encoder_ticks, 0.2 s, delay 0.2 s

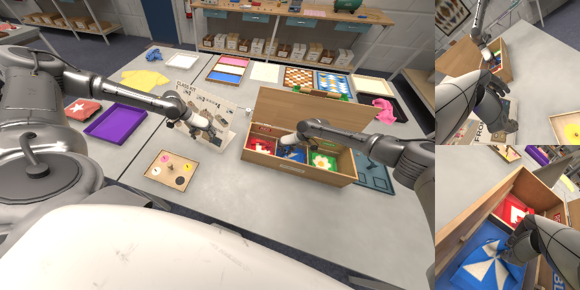R joints 66 38 -90 71 104 -47 -56, 670 -184 38, 1 -24 -97, -2 97 -24, 0, tips 17 40 134, 18 55 136, 6 52 135, -12 51 132. L joints 64 76 -92 121 91 -26 -25, 520 252 164, 0 0 -100, -26 97 0, 65, tips 12 -10 134, 25 -92 135, 6 -91 135, -11 -93 132. Torso joints 854. Base. Head 20 54. Camera 125 26 742, 54 20 -82, 34 -94 0
2800,2485,1029,2855,3235,1515,1407,0,17,40,134,18,55,136,6,52,135,-12,51,132,2780,2913,1005,3425,3084,1748,1759,65,12,-10,134,25,-92,135,6,-91,135,-11,-93,132,854,0,0,2048,2277,2668

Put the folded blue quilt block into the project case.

2790,2489,1048,2848,3254,1511,1379,7,16,36,134,24,65,136,6,66,136,-12,66,132,2780,2913,1005,3425,3084,1748,1759,66,12,-10,134,25,-92,135,6,-91,135,-11,-93,132,854,0,0,2048,2277,2668
